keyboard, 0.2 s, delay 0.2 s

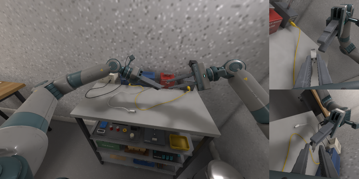R 187 294 441, -90 40 15, -20 -71 68, 26. L 128 316 447, 90 41 -14, 21 -71 -67, 15. Base. Head 20 36. Camera 452, 0 60 80, 100 0 0

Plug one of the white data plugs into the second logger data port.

R> d3 f4 s5 k1 e1 L> a2 f9 w12 i3 q6 j4 x15
